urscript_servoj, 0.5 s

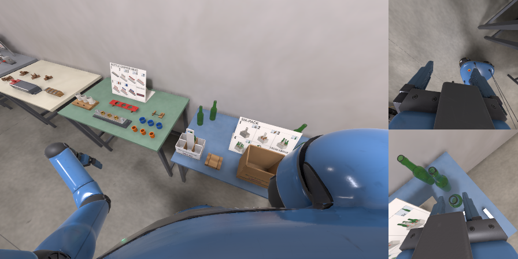R joints 79 36 55 9 -56 -15, 238 -892 258, 23 -55 -80, -92 -39 0, 44. L joints 31 27 78 0 -105 -31, 520 480 253, 0 0 -100, 0 -100 0, 94. Torso joints 831. Base. Head -16 54. Camera 101 -21 988, 57 -17 -80, -28 -96 0
servoj([1.3805, 0.6343, 0.9669, 0.1497, -0.9738, -0.2533]) # right
rq_move(135) # right
servoj([0.5417, 0.4718, 1.3648, -0.0001, -1.8368, -0.5417]) # left
rq_move(0) # left
set_torso([0.831])
set_base([0.000, 0.000, 0.0000])
set_head([-0.2847, 0.9348])

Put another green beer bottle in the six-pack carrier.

servoj([1.3746, 0.6629, 0.8412, 0.1566, -0.8775, -0.2645]) # right
servoj([0.5406, 0.4716, 1.3657, -0.0006, -1.8373, -0.5407]) # left
set_base([0.000, 0.000, 0.0004])
